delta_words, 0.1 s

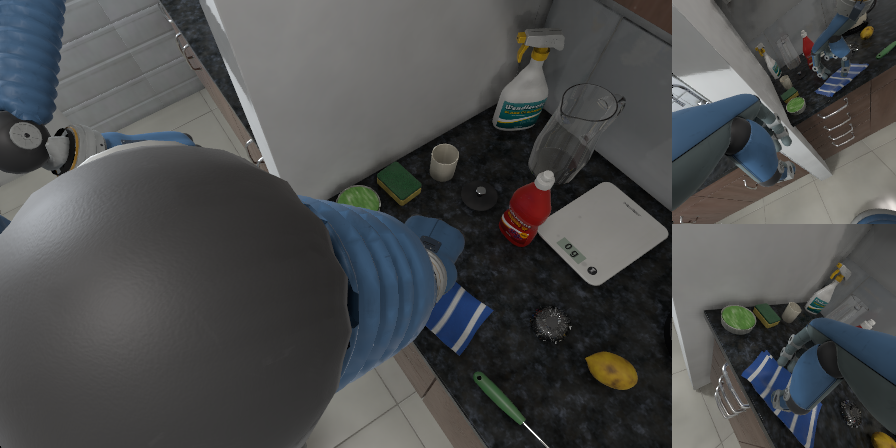R 72 788 311, -1 100 -3, 46 3 89, 56, tips 26 34 198, 42 116 199, 11 116 200, -18 65 106. L -333 672 414, -1 100 0, -86 -1 -52, 36, tips 26 -43 198, 42 -105 200, 11 -106 199, -18 -65 107. Camera 865, -9 87 48, 99 10 0

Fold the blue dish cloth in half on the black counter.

R right 11 up 1 near 5 tipaway 1 ccw 1 open 1t500500500m500499500r500500500 L right 1 near 1 tipaway 0 close 1t500500500m500500501r500500500
